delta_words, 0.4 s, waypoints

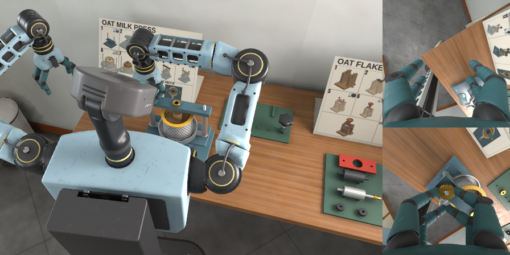R -148 836 750, 0 100 0, 88 0 48, 22, tips 18 -19 130, 19 20 131, -19 5 126, -19 -6 126. L -456 813 815, 0 100 0, 71 0 70, 84, tips 18 50 131, 19 -50 131, -19 -50 131, -19 50 131. Base. Camera 1083, -1 80 60, 100 2 0

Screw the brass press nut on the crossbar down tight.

R left 17 away 1 cw 61 close 15t500518493i500470485m500487493r500513493 L right 0 tipaway 0 close 1t500500500i500500501m500500500r500500500 B500500500
